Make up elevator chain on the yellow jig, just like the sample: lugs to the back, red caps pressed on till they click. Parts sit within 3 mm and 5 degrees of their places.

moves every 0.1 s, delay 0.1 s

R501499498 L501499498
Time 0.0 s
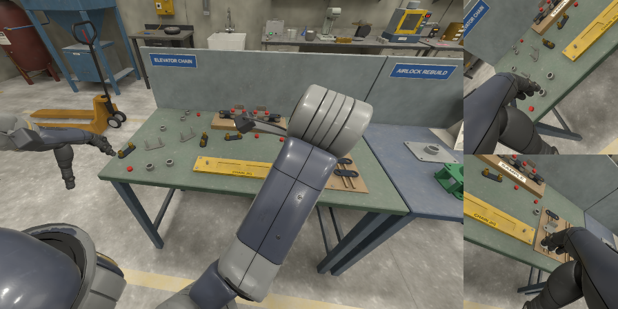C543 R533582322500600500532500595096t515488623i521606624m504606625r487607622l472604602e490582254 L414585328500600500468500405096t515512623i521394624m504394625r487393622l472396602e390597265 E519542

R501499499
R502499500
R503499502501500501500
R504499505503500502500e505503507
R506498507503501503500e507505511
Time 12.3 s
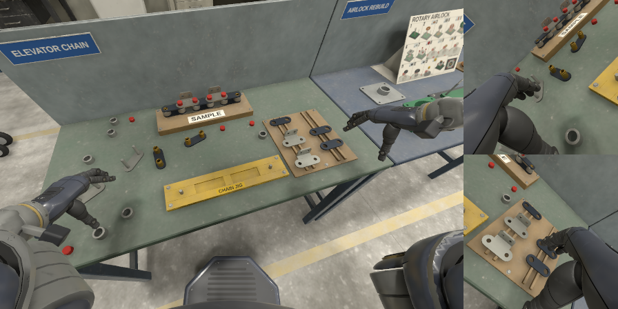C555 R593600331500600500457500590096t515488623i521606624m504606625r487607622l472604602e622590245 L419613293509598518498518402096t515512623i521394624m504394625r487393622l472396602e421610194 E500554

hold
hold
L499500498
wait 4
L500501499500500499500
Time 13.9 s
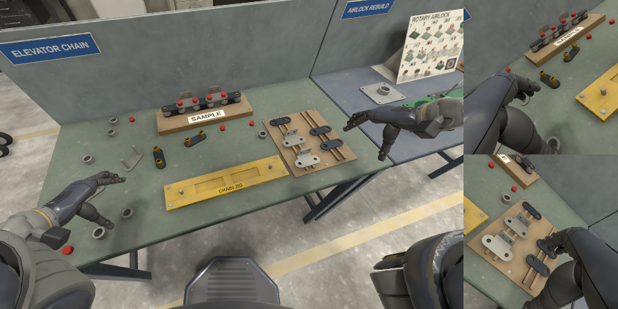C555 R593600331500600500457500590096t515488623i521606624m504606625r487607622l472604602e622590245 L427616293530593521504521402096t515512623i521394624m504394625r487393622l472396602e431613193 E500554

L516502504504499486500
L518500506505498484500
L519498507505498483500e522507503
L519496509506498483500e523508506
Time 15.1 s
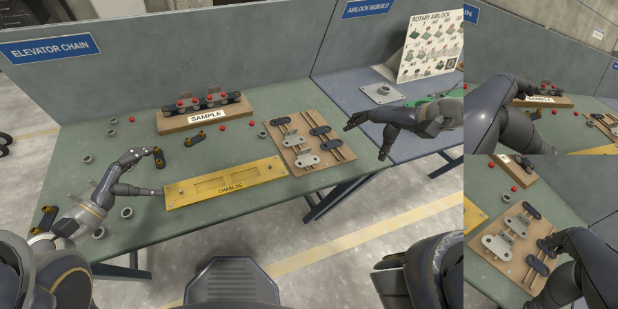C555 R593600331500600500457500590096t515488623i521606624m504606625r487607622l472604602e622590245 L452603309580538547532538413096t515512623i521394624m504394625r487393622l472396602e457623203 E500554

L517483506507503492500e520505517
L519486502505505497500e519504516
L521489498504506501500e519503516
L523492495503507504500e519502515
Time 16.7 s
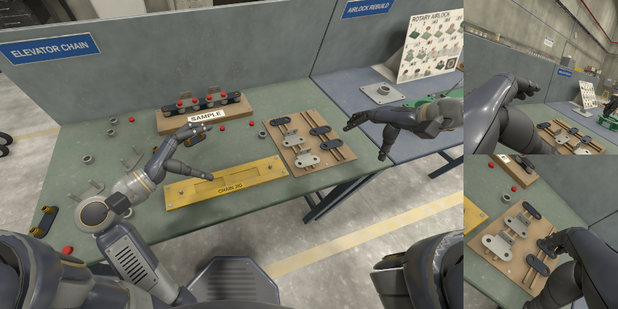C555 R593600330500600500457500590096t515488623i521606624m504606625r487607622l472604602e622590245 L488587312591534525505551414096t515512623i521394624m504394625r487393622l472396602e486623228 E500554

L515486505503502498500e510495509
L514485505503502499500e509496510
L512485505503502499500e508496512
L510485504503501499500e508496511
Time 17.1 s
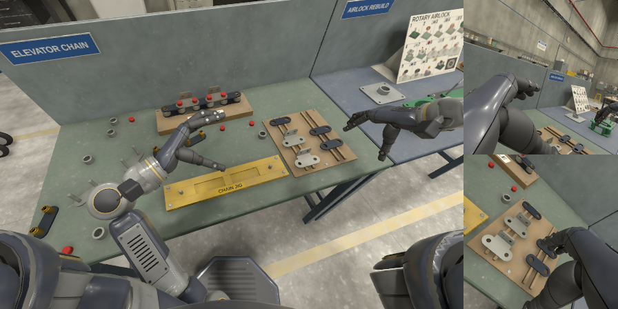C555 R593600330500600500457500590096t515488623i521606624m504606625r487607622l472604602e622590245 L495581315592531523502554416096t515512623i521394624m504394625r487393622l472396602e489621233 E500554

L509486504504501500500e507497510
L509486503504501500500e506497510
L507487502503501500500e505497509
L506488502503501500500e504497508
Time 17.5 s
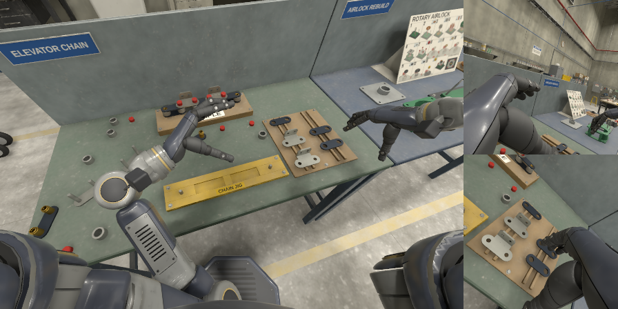C555 R593600330500600500457500590096t515488623i521606624m504606625r487607622l472604602e622589245 L500575317593530522501559419096t515512623i521394624m504394625r487393622l472396602e492620237 E500554

L505489502503500500500e503497507
L504490501503500500500e503498506
L503492500502500501500
L502493500502500501500
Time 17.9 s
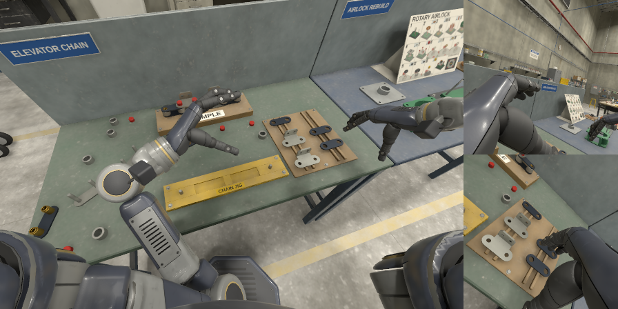C555 R593600330500600500457500590096t515488623i521606624m504606625r487607622l472604602e622589245 L503570318593530523499562421096t515512623i521394624m504394625r487393622l472396602e494619241 E500554

L501494500502500500500
L501496500
hold
hold
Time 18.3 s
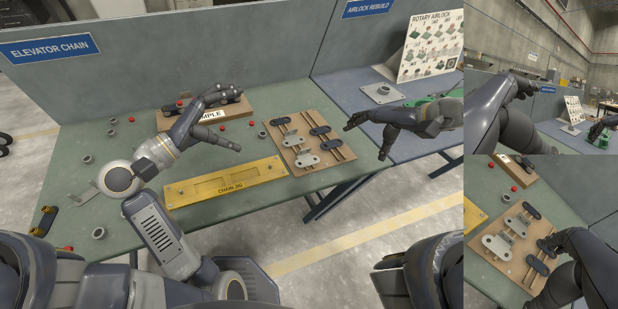C555 R593600330500600500457500590096t515488623i521606624m504606625r487607622l472604602e622589245 L503568319593530523499563423096t515512623i521394624m504394625r487393622l472396602e494619243 E500554

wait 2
L493503500499499500500t500499500i500501500r500503500l500502501
L486506502498497501500t500492502i500504501m500502500
L476511505497496502500t500498501i500502501r500502500
L470515506496495502500m500502500
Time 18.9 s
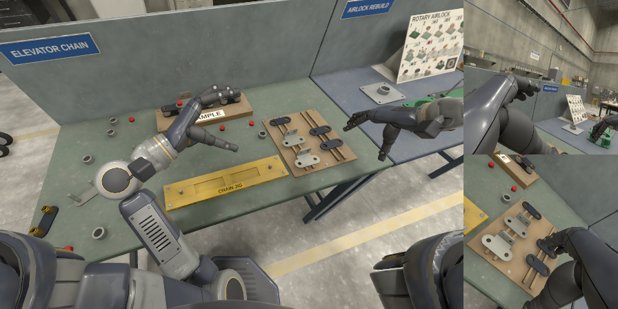C555 R593600330500600500457500590096t515488623i521606624m504606625r487607622l472604602e622589245 L501570320592531525500562422096t515510624i521396625m504394625r488396622l472397603e494619243 E500554

L470515507495494502500
L473513506496495502500
L475513505496495501500e474515501
L474514506495495501500e444529486
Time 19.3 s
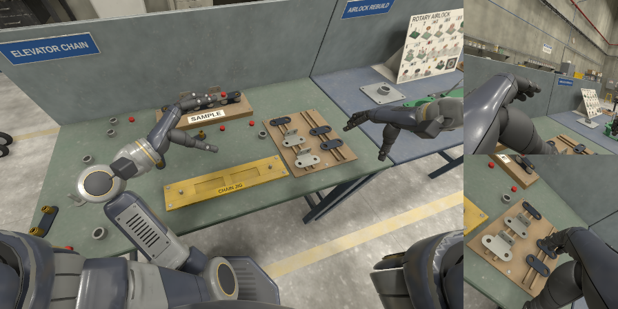C555 R593600330500600500457500590096t515488623i521606624m504606625r487607622l472604602e622589245 L488576323589535530505557418096t515510624i521397625m504396625r488396622l472398603e489622248 E500554

L471514506495494502500e428530479
L468515507495494502500e434520480
L464518508495494501500e438511480
L461520510494493501500e441505482
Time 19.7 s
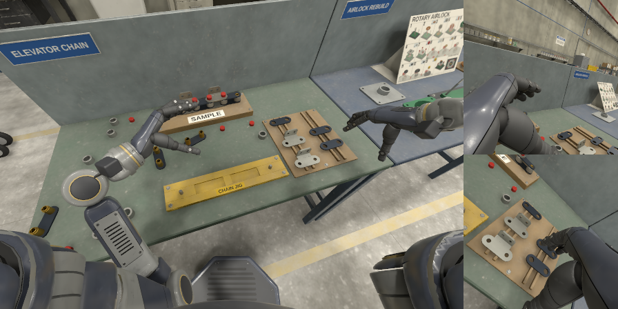C555 R593600330500600500457500590096t515488623i521606624m504606625r487607622l472604602e622590245 L476583326585540534510551414096t515510624i521397625m504396625r488396622l472398603e463633241 E500554

L459520511493495502500e445500489
L457520512492497503500e453496497
L458519512492500503500e457494505
L457519512492502504500e454491506
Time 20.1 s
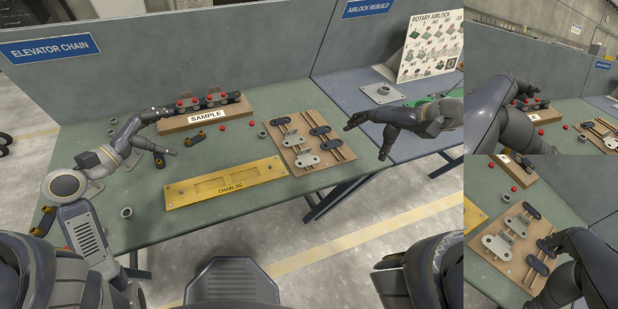C555 R593600330500600500457500590096t515488623i521606624m504606625r487607622l472604602e622590245 L459592331581547535515542410096t515510624i521397625m504396625r488396622l472398603e438633236 E500554

L457519512492505505500
L457518512492507505500
L457518512491509505500
L457517513491510506500
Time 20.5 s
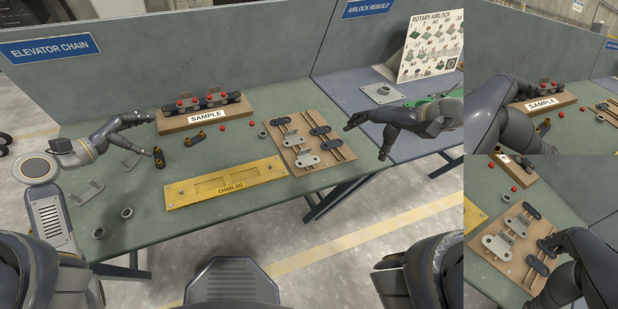C555 R593600330500600500457500590096t515488623i521606624m504606625r487607622l472604602e622590245 L440601337580556523506531405096t515510624i521397625m504396625r488396622l472398603e416627240 E500554

L457517513492510506500
L457517513492509507500e464469521
L458518513492509507500e468467524
L458518513493510507500e473466528
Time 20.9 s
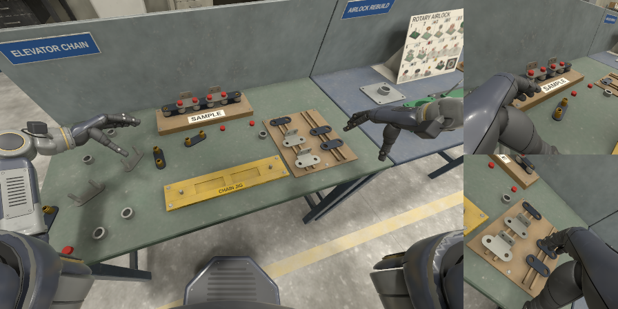C555 R593600330500600500457500590096t515488623i521606624m504606625r487607622l472604602e623590245 L421609342576565503489518402096t515510624i521397625m504396625r488396622l472398603e398614248 E500554

L461520512493510508500
L464524511494509508500
L473527508495507507500
L484527504496505505500
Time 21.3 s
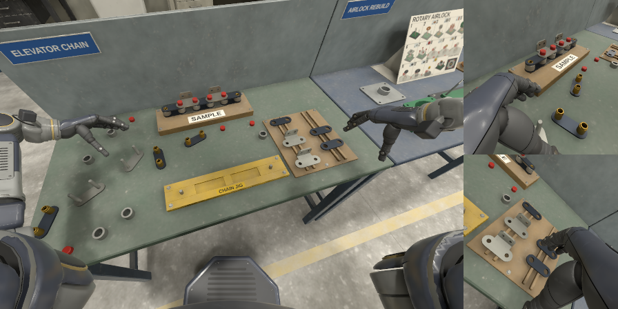C555 R593600330500600500457500590096t515488623i521606624m504606625r487607622l472604602e623590244 L404619347568572484472505404096t515510624i521397625m504396625r488396622l472398603e389600261 E500554

L494523500498503503500
L500518498
L502510498
hold
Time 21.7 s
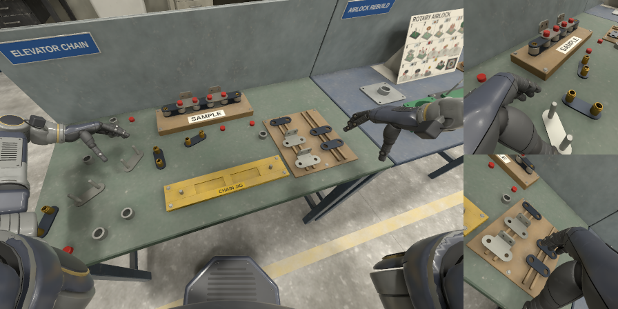C555 R593600330500600500457500590096t515488623i521606624m504606625r487607622l472604602e623590244 L399629348564574478467500406096t515510624i521397625m504396625r488396622l472398603e390598266 E500554

hold
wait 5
Lm500501500
Lt500501500i498499500m500512501r500506501l500501501
Li496498499m500542487r500532497l501514505
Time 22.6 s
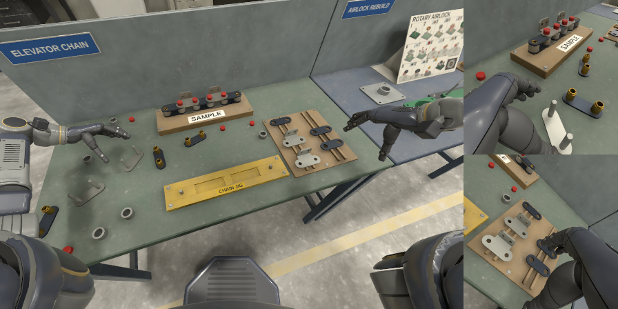C555 R593600330500600500457500590096t515488623i521606624m504606625r487607622l472604602e623590244 L400630348563574478467500405096t515510624i521397625m504396625r488396622l472398603e390599266 E500554

Lt500502499i495498499m501556463r502560472l505547500
Li496498499m502544455r502555454l508562474
Lm502519466r503529450l506545453
Ll503517460
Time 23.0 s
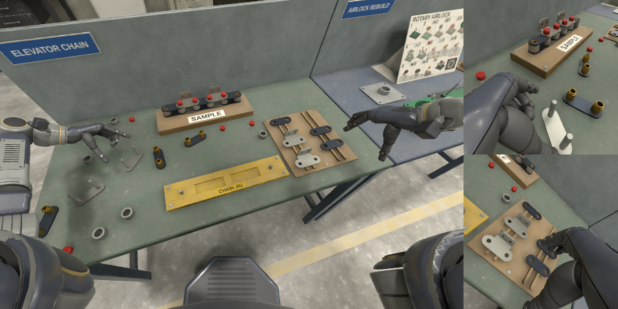C555 R593600330500600500457500590096t515488623i521606624m504606625r487607622l472604602e623590244 L400630348563574478467500405072t515511623i516395624m505455586r490459587l478456593e390599266 E500554

Lm501501493l500500479
Lm500500496r500499497l500500496
Lm500500497l501500498
Lr500500499l500500498
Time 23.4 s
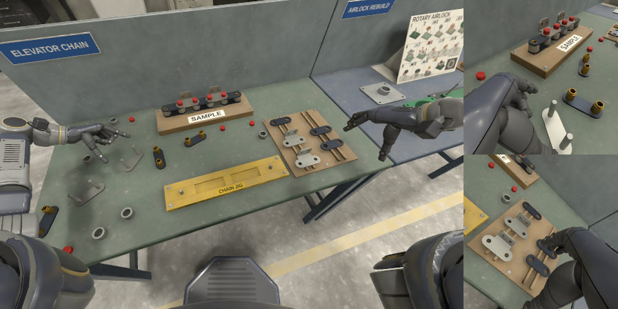C555 R593600330500600500457500590096t515488623i521606624m504606625r487607622l472604602e623590244 L400630348563574478467500405071t515512623i515395624m506457575r490460567l479462562e390599266 E500554

Ll500500499
Ll500499499
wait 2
L501499499t500498501i500502501
L504503498
L508508497
L513514495
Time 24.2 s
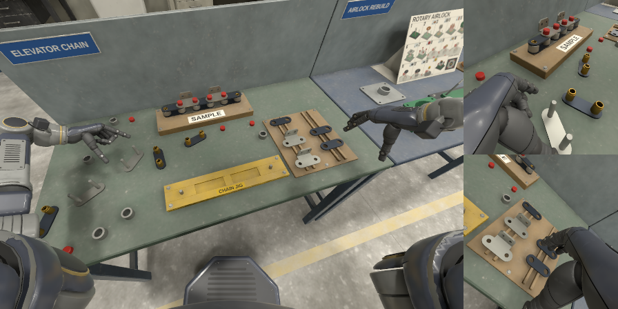C555 R593600330500600500457500590096t515488623i521606624m504606625r487607622l472604602e623590244 L400630348563574478467500405070t515511623i515396624m506457575r490460566l479461560e390600266 E500554

L516518494e505511491
L517518494
L515516494
L511513495
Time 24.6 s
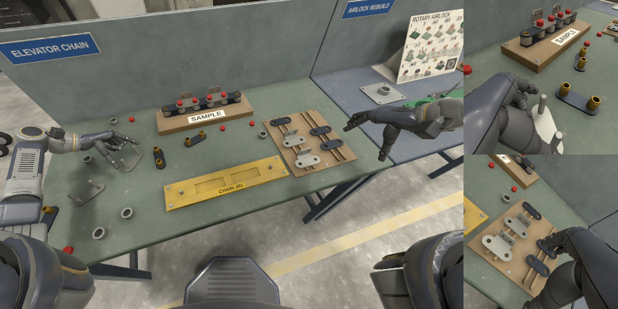C555 R593600330500600500457500590096t515488623i521606624m504606625r487607622l472604602e623590244 L407638346563574478467500405068t515510624i515397625m506457575r490460566l479461560e393605262 E500554

L508508497
L504504498
hold
hold
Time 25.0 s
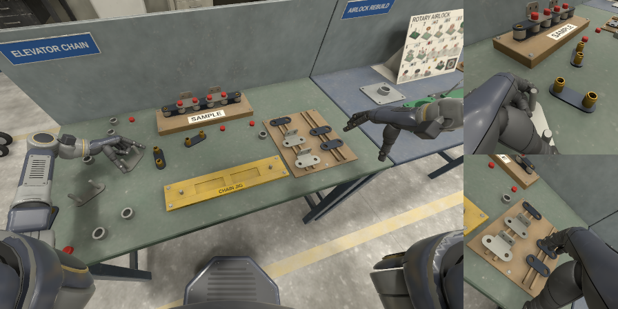C555 R593600330500600500457500590096t515488623i521606624m504606625r487607622l472604602e622590244 L410642345563574478467500405068t515510624i515397625m506457575r490460566l479461560e395608260 E500554

hold
Lt500493501i500507501
hold
Li500506500
Lt500496500i500504500
Li500505500
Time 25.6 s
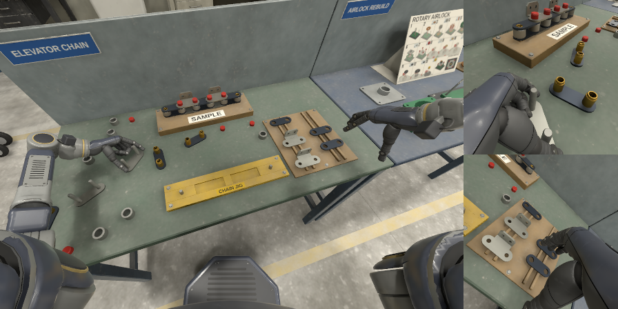C555 R593600330500600500457500590096t515488623i521606624m504606625r487607622l472604602e623590244 L410642345563574478467500405057t515503625i515405625m506457575r490460566l479461560e395608260 E500554

Lt500497500i500505500
Lt500497500i500505500
Lt500497500i500505500
Lt500497500i500505500
Lt500497500i500505500
Lt500497500i499500500
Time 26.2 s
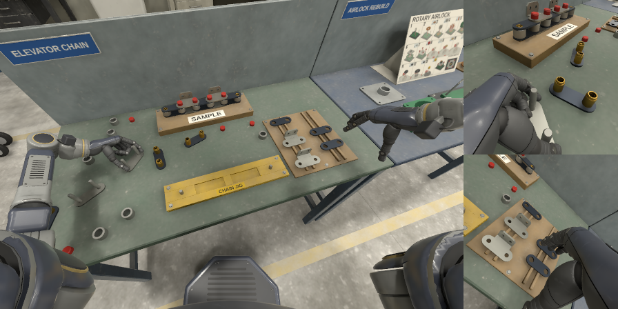C555 R593600330500600500457500590096t515488623i521606624m504606625r487607622l472604602e622590244 L410642345563574478467500405047t515497625i515414625m506457575r490460566l479461560e395608260 E500554

Lt500499500i500503500
Lt500491500i501511500m500500498r500500498l500500498
Lt500484500i501519499m500500497r500500497
Lt500480499i501520498m500500497r500500497l501500497
Lt500478498i501521497m500500497r500500497
Lt501478498m500500497r500500497l501499497
Lt501480499m500500497r500500497
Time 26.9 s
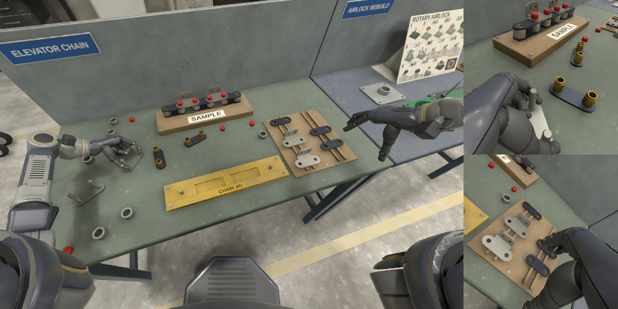C555 R593600330500600500457500590096t515488623i521606624m504606625r487607622l472604602e622590244 L410642345563574478467500405040t515494624i515420625m506457571r490460562l479461557e395608260 E500554

Lm500500497r500500497l500500498
L500496499m500500497r500499497l500500498
L501489499
L506482498500502500500m500500497r500499498l500499498
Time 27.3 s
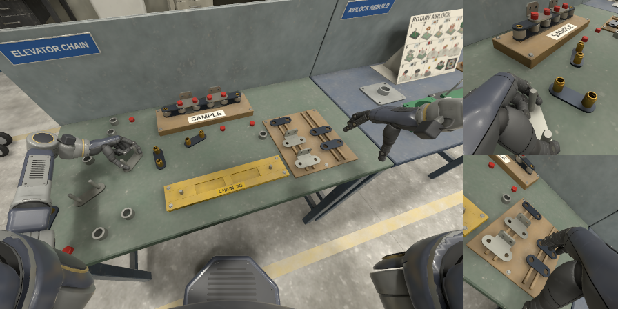C555 R593600330500600500457500590096t515488623i521606624m504606625r487607622l472604602e623590244 L410640345563574478467500405040t515494624i515420624m506456566r490459558l479460553e394608260 E500554

L513477497500504500500
L523476496500506500500
L535479494500509500500i502517498m500499498r499499499l500499499
L546485492500511500500e503502504
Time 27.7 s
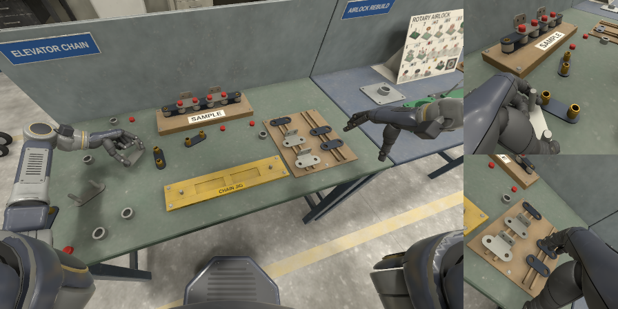C555 R593600330500600500457500590096t515488623i521606624m504606625r487607622l472604602e623590244 L418632343562574474461500408041t515494624i515420624m506456564r490459557l478459552e394607260 E500554

L551490491500513500500e505503506
L553494491500513500500r500498499l500500499e507505510
L554497491500514500500e509505512
L554499491500514499500e511504514
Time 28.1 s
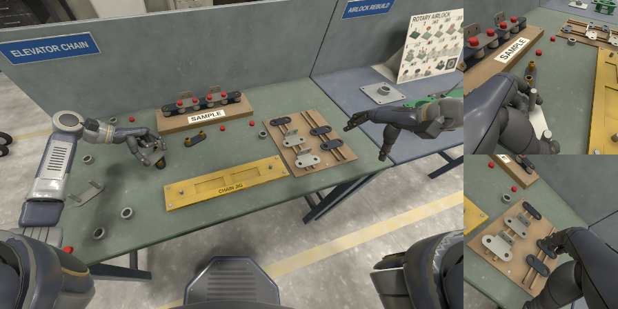C555 R593600330500600500457500590096t515488623i521606624m504606625r487607622l472604602e623589244 L440628339555575462444500417041t515494624i516420625m506455563r490457556l478458551e396609263 E500554

L554499491500513499500e511503516
L554499490500513500500e512502519
L554498490500514500500e513500521
L553499491500514499500e515498524
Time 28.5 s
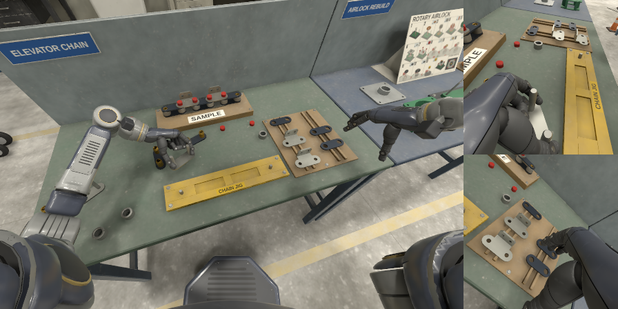C555 R593600330500600500457500590096t515488623i521606624m504606625r487607622l472604602e622590244 L464628335546574451428499431041t515494624i516420625m506455563r490457556l478458551e401610270 E500554

L553499491501513499500e517498525
L554499491501513500500e519496527
L554500490500513500500e522494529
L553501490500513499500e525494529
